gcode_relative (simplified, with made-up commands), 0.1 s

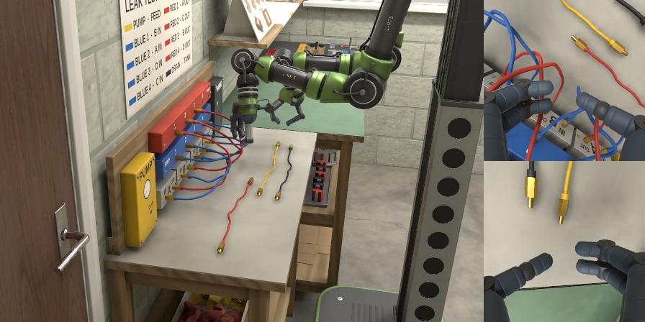R 426 -214 931, 26 3 -97, 92 29 25, 25, tips 0 -22 130, 12 20 131, -12 20 130. L 501 183 1005, 18 -17 -97, -48 84 -24, 25, tips 0 22 129, 12 -20 130, -12 -20 130. Base. Camera 192 1701 1614, 18 -90 -40, -98 -20 2

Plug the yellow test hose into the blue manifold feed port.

T1 G91 G1 X1.6 Y14.7 Z-5.3 A0.5 B0.9 C-3.8 S24.8
T2 G91 G1 X-6.8 Y4.7 Z-9.7 A-0.4 B-0.4 C5.3 S24.8
